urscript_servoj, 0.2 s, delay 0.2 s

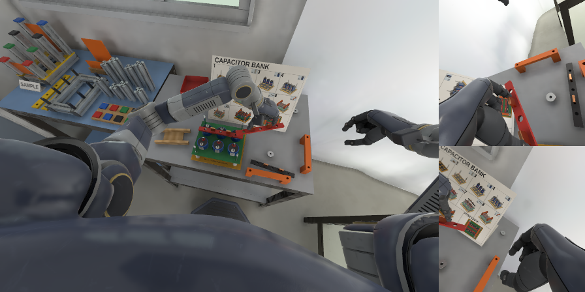R joints 83 45 -46 123 65 -97 5, 402 -324 279, 13 17 -98, 98 9 15, 16, tips 14 25 124, 15 69 125, 7 43 74, -10 40 66, -22 40 59. L joints 14 60 -69 92 58 -72 0, 457 -85 182, 1 1 -100, -40 92 0, 60, tips 15 5 125, 15 -96 127, 6 -44 63, -10 -43 56, -22 -42 51. Torso joints 670. Base. Head 12 63. Camera 95 10 661, 44 10 -89, 21 -98 0
servoj([1.4423, 0.7785, -0.7995, 2.1493, 1.1289, -1.6958, 0.0943]) # right
rq_move(213) # right
set_thumb([0.014, 0.025, 0.124]) # right
set_index([0.015, 0.069, 0.125]) # right
set_middle([0.007, 0.043, 0.074]) # right
set_ring([-0.010, 0.040, 0.066]) # right
set_little([-0.022, 0.040, 0.059]) # right
servoj([0.2472, 1.0464, -1.2074, 1.5990, 1.0132, -1.2516, 0.0010]) # left
rq_move(97) # left
set_thumb([0.015, 0.005, 0.125]) # left
set_index([0.015, -0.096, 0.127]) # left
set_middle([0.006, -0.044, 0.063]) # left
set_ring([-0.010, -0.043, 0.056]) # left
set_little([-0.022, -0.042, 0.051]) # left
set_torso([0.670])
set_base([0.000, 0.000, 0.0000])
set_head([0.2083, 1.1009])

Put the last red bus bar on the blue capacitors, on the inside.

servoj([1.4420, 0.7811, -0.7975, 2.1480, 1.1311, -1.6966, 0.0948]) # right
set_index([0.015, 0.069, 0.126]) # right
set_middle([0.006, 0.043, 0.073]) # right
set_little([-0.021, 0.040, 0.058]) # right
servoj([0.5916, 0.9407, -1.2749, 1.7507, 1.2329, -1.3287, -0.4392]) # left
rq_move(138) # left
set_thumb([0.016, -0.020, 0.126]) # left
set_index([0.016, -0.074, 0.128]) # left
set_ring([-0.010, -0.042, 0.056]) # left
set_little([-0.021, -0.041, 0.051]) # left
set_base([0.000, 0.000, -0.0003])
set_head([0.2058, 1.0996])
